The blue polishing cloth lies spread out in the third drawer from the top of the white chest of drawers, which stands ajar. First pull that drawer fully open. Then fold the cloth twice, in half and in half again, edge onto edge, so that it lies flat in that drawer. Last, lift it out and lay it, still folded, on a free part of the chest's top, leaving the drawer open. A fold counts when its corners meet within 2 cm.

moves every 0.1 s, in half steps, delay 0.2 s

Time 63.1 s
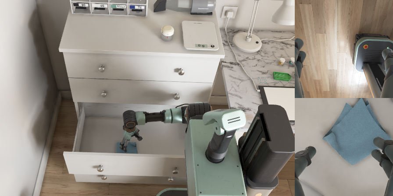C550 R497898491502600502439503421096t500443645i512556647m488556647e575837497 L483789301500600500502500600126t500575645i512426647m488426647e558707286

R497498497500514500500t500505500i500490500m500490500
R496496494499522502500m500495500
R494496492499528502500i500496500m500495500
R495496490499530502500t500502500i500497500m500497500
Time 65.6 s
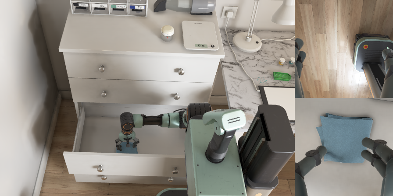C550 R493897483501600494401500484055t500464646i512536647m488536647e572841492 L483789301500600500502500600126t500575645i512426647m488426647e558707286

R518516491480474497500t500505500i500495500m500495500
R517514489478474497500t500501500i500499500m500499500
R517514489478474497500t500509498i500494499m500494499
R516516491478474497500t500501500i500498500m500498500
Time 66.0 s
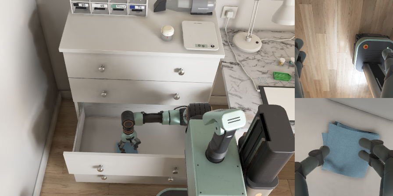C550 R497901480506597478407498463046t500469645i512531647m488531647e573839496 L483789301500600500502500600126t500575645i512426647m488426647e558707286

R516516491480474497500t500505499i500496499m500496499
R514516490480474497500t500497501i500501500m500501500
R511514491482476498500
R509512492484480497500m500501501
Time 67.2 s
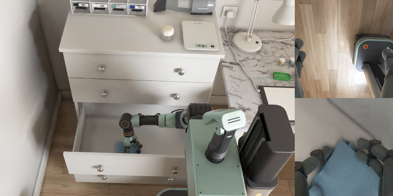C550 R503912476521588458423488437042t500470645i512529646m488529647e567842491 L483789301500600500502500600126t500575645i512426647m488426647e558707286

hold
hold
R498504499501500496500t500499501
R498502499504500495500
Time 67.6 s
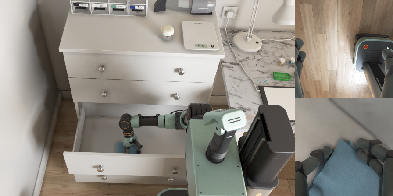C550 R503912476521588458423488437042t500470645i512529646m488529647e567842490 L483789301500600500502500600126t500575645i512426647m488426647e558707286

R500502500503500497500
hold
R502502501m500501500
hold
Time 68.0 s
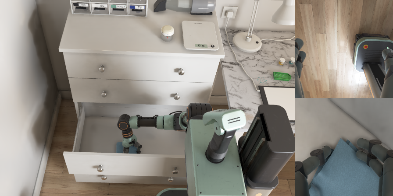C550 R503912476524588459423492437042t500470646i512529646m488529646e566843489 L483789301500600500502500600126t500575645i512426647m488426647e558707286

Rt500502500i500498500m500498500
R500502500500502500500t500507499i500496500m500496500
R499502497499504502500t500513496i500491498m500491498
R497502495499506502500t500519494i500487497m500486497
R499500497500506500500t500515495i500488497m500486497
R499500497500506500500t500510497i500491498m500489498
R499500496499506502500t500503501i500495500m500494500
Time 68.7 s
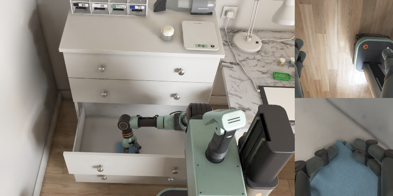C550 R502913475522588458422491438022t500482642i512521645m488521645e566843489 L483789301500600500502500600126t500575645i512426647m488426647e558707286

Rt500487506i500508504m500509504
R500498500m500513504
Rt500489503m500515504
Rm500512503
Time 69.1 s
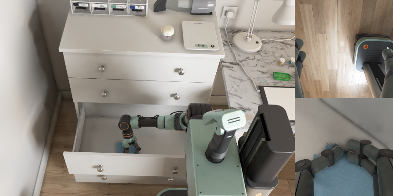C550 R502913474520588457420490441014t500484644i512517645m488514644e567843489 L483789301500600500502500600126t500575645i512426647m488426647e558707286

Ri500501500m500509502
R500498500
hold
Rm500502501
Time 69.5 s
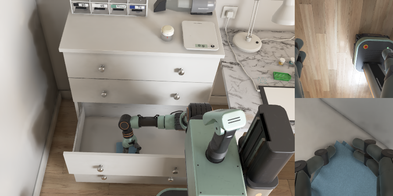C550 R502912474520588457420490441030t500477645i512522647m488525647e567842490 L483789301500600500502500600126t500575645i512426647m488426647e558707286

Rm500500501
Rm500499501
R500496500t500493500i500507500m500505500
R498484506m500507499
R496474511502500501500
R492474512508502503500m500500499
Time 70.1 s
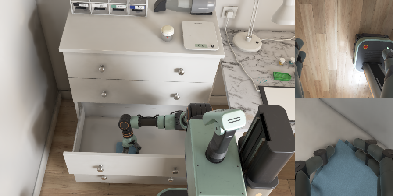C550 R502911475520588457420490441039t500472645i512527647m488530648e567842490 L483789301500600500502500600126t500575645i512426647m488426647e558707286

R489484513515502507500m500497499
R485492520522502510500m500497500
R482498523528504512500m500498500
R477500524532504513500
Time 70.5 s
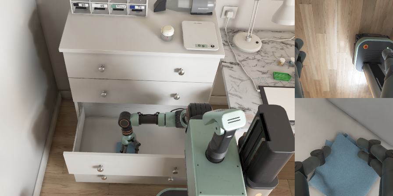C550 R499908478516592464419492441043t500470645i512529647m488530646e568841492 L483789301500600500502500600126t500575645i512426647m488426647e558707286

R477500524533504515500
R477500524531504515500
R483500520528504512500
R487502514522502510500
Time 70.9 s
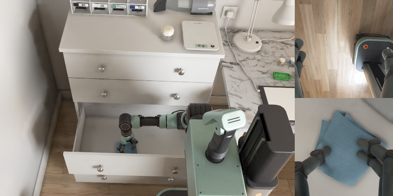C550 R494908484505599489418498443042t500470645i512529647m488529647e570843489 L483789301500600500502500600126t500575645i512426647m488426647e558707286

R493506508515502507500
R498514506
R499518504
R500518506
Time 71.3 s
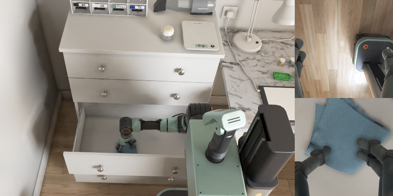C550 R491910487500600500417500444042t500470645i512529647m488529647e571845486 L483789301500600500502500600126t500575645i512426647m488426647e558707286

R501514511
R501506523
R503502535
R503502541
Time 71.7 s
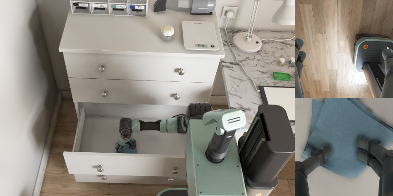C550 R491913490500600500417500444042t500470645i512529647m488529647e570844487 L483789301500600500502500600126t500575645i512426647m488426647e558707286

R504500539
R504498539
R502492532
R501478517t500499501
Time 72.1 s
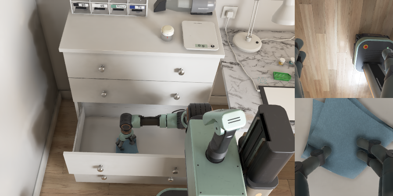C550 R491913498500600500417500444042t500470645i512529647m488529647e570841492 L483789301500600500502500600126t500575645i512426647m488426647e558707286

R506468502t500499500
R516470484500496500500
R526478473500490500500
R534484463500488500500
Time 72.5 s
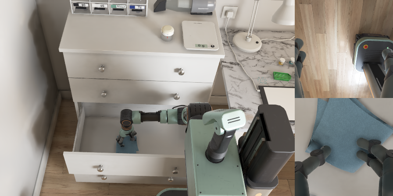C550 R493908499500600500418500443043t500469645i512529647m488529647e572838496 L483789301500600500502500600126t500575645i512426647m488426647e558707286

R537488460500488500500
R536490464500488500500
R527492471500490500500
R514496484
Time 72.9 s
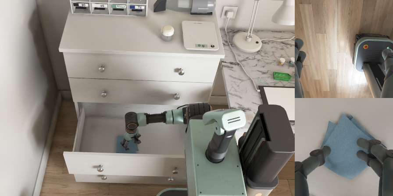C550 R500905491499600500423500436043t500469645i512529647m488529647e579838496 L483789301500600500502500600126t500575645i512426647m488426647e558707286

hold
hold
R502508494498504499500t500499500i500502500m500502500
R502518488496506501500
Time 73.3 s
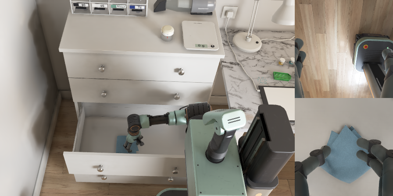C550 R502905489500600500425500434043t500469645i512529647m488529647e581838496 L483789301500600500502500600126t500575645i512426647m488426647e558707286

R501524485494506500500m500501500
R503524486494506500500
R501520490496506501500
R501516496
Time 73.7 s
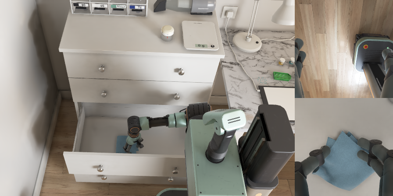C550 R502909486500600497422498437045t500469645i512531647m488530647e581840493 L483789301500600500502500600126t500575645i512426647m488426647e558707286

R501516498
R500514500i500499500
R499508497t500504499i500496499m500497499
R499504497500502500500t500511498i500491498m500492499
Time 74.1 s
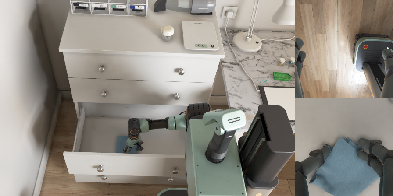C550 R502913485499600495421497439045t500468645i512531647m488530646e580842490 L483789301500600500502500600126t500575645i512426647m488426647e558707286

R497504497500504500500t500517496i500487497m500488498
R497502495500506500500t500516496i500488497m500487498
R497502495500506500500t500512497i500489498m500488498
R497500497500506500500t500509498i500491499m500490499
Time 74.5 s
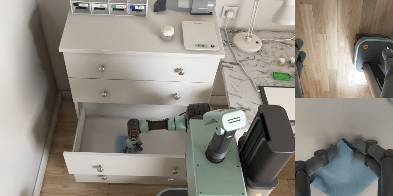C550 R501913484499600496419497441019t500484642i512519644m488520644e580842489 L483789301500600500502500600126t500575645i512426647m488426647e558707286

R497500497500506500500
R497500495500506500500t500502500
R497498495500506500500t500499502i500499501m500499501
R497498495500508500500t500498503m500501502
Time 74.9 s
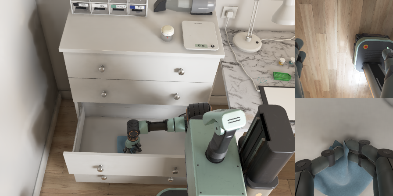C550 R500914484499600496417496444002t500492640i512511643m488511643e580843488 L483789301500600500502500600126t500575645i512426647m488426647e558707286

R497498495500508500500
R497500497500508500500t500499501i500501501
R496500499500506500500t500498501
Ri500501502m500502502
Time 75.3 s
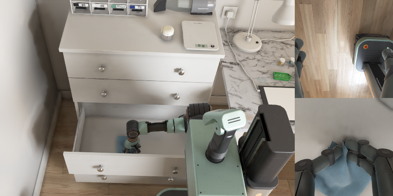C550 R500913482499600496414497449004t500490643i512510644m488510644e579844487 L483789301500600500502500600126t500575645i512426647m488426647e558707286

Rt500497501i500502501m500503502
R502500501t500498501
R502500501499500502500t500498501
R500500500499504510500t500497502i500502501m500505502
R498498499497508516500t500495501i500504501m500507502
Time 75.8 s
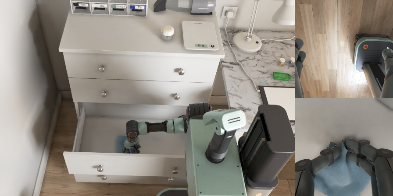C550 R499913482498600496413496450007t500487644i512513646m488510644e579844487 L483789301500600500502500600126t500575645i512426647m488426647e558707286

R498498499496514513500t500491502i500508501m500510502
R494498500497520509500t500494501i500505500m500506501
R493498502498526506500t500489501i500507500m500508500
R493500502499528502500i500503500m500504500
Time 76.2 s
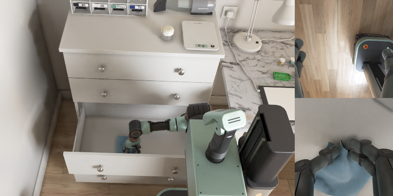C550 R498913482489599494410488458017t500483645i512518647m488517646e583842489 L483789301500600500502500600126t500575645i512426647m488426647e558707286

R492500504500528500500t500487500i500507500m500507500
R492500504500528500500i500504500m500504500
R492500506500528500500t500487501i500507500m500507500
R494502506500528500500t500489501
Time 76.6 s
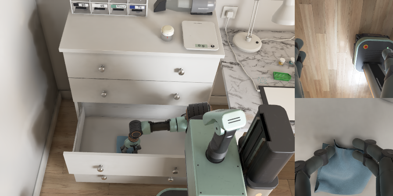C550 R496912483487599497404487477034t500473645i512524647m488524647e582843488 L483789301500600500502500600126t500575645i512426647m488426647e558707286

R494502506501528498500t500489501i500506500m500506500
R496502507499526497500
R497502503498516499500
R502502501500506500500i500499500m500499500
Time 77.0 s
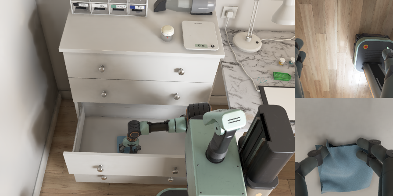C550 R495912484487599499401487495048t500465645i512530647m488529647e580843487 L483789301500600500502500600126t500575645i512426647m488426647e558707286

Rt500505500i500495499m500495499
Rt500512498i500491498m500491498
Rt500518496i500488497m500488497
R500502500t500512498m500491499
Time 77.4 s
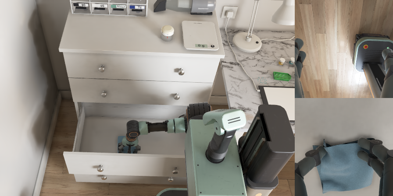C550 R494912484488599500401488502048t500464645i512529646m488529646e580844487 L483789301500600500502500600126t500575645i512426647m488426647e558707286

R500500500500500500500t500493502i500510502m500511502
R496500501499500496500t500488503
R493500502501500492500t500493502i500508502m500508501
R494504500499500489500t500490501i500507500m500507500
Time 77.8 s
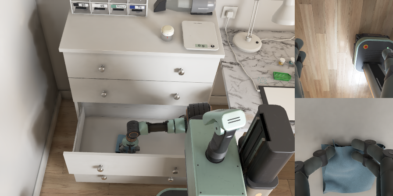C550 R494913484489599500401489502036t500473644i512526646m488526646e579844486 L483789301500600500502500600126t500575645i512426647m488426647e558707286

R494504500499500489500t500491501
Rt500491501
R500500500t500493501
R502488501t500494501
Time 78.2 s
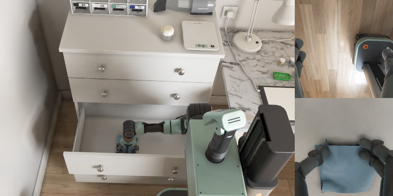C550 R492913484496600500400496502053t500464645i512535646m488534646e574845484 L483789301500600500502500600126t500575645i512426647m488426647e558707286

R502472501t500491500i500505500m500506500
R500462506500502500500t500490499i500511500m500511500
R501458511501502498500t500494499
R497452520499504496500t500498500i500506500
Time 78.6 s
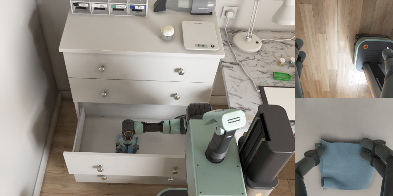C550 R493909485496600500400496502065t500456646i512538646m488538646e574844487 L483789301500600500502500600126t500575645i512426647m488426647e558707286

R495450526499506496500t500501500
R497456527499506496500
R499464521499504496500
R498478512
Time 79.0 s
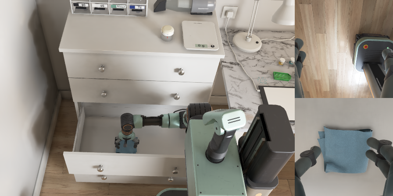C550 R492900488498600500400498505076t500452645i512545647m488546646e572841493 L483789301500600500502500600126t500575645i512426647m488426647e558707286

hold
hold
hold
hold
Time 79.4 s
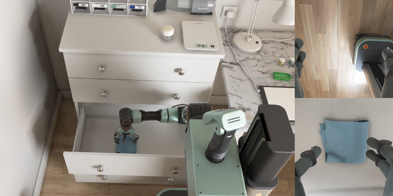C550 R492896491500600500400500507076t500453645i512545647m488546646e571838497 L483789301500600500502500600126t500575645i512426647m488426647e558707286

R503502499500494500500t500509500i500492500m500491500
R505504497500486500500t500512500i500488500m500488500
R510506495497476501500t500512500i500488500m500488500
R513508494497468501500t500511500i500489500m500489500
R513512494497464501500t500504500i500497500m500497500
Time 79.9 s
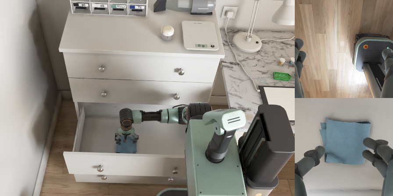C550 R492897491500600499400500500059t500462645i512537647m488537646e571838496 L483789301500600500502500600126t500575645i512426647m488426647e558707286

R513512494498464499500t500502500i500497500m500498500
R513512492498464499500t500504500i500497500m500497500
R513512492497462501500t500511498i500492499m500492499
R513512492497462501500t500502500i500498500m500498500
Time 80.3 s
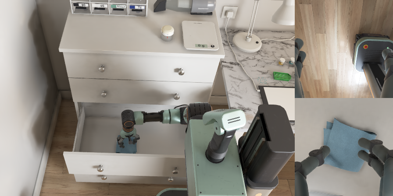C550 R495899489501600498404500473046t500468645i512531647m488531647e573838496 L483789301500600500502500600126t500575645i512426647m488426647e558707286

R513510494498464499500
R513510494498464499500m500501500
R513512494497462501500
R513512492497462501500
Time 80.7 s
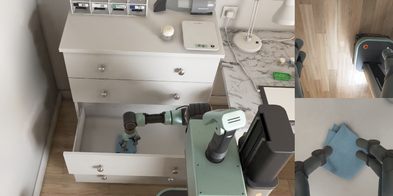C550 R498902488502600496417499445040t500472645i512528647m488528646e576839495 L483789301500600500502500600126t500575645i512426647m488426647e558707286

R513512492498462499500
R513512492498464499500
R513512492497464501500
R511512493497464501500
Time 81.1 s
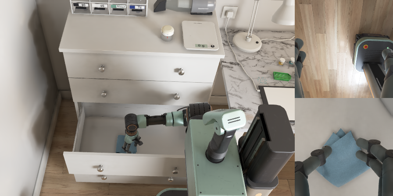C550 R501905486503600495436498424040t500471645i512528647m488528646e578840494 L483789301500600500502500600126t500575645i512426647m488426647e558707286

R510510495498466499500
R508510494498474499500
R506510496498482499500
R505514497500490500500
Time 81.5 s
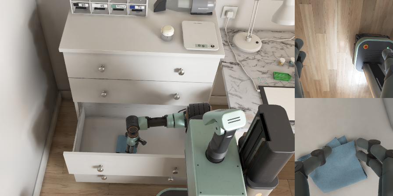C550 R502908485504600494455497411040t500471645i512528647m488528646e579840493 L483789301500600500502500600126t500575645i512426647m488426647e558707286

R503518499
R503520499
R502518501t500502500i500498500m500498500
R503512503499496502500t500504499i500497499m500497500
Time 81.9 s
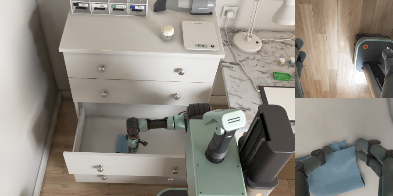C550 R503912484505600494460496408040t500471645i512528647m488528646e579842490 L483789301500600500502500600126t500575645i512426647m488426647e558707286

R505504504497490501500t500510497i500492498m500492498
R505504504497488501500t500516495i500487497m500488497
R505502504497488501500t500515496i500488497m500488497
R507498504497486501500t500511497i500490498m500491498
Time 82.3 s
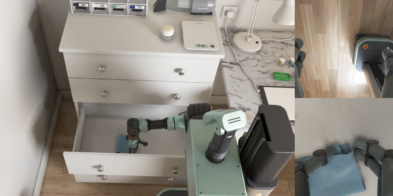C550 R504914485504600494466495406023t500481642i512521645m488521645e579842490 L483789301500600500502500600126t500575645i512426647m488426647e558707286

R507498504497484503500t500508499i500492499m500492499
R504498506497482503500t500506499i500493499m500493499
R504498506497480501500t500505499i500494499m500494499
R507498504497476501500t500504499i500495499m500495499
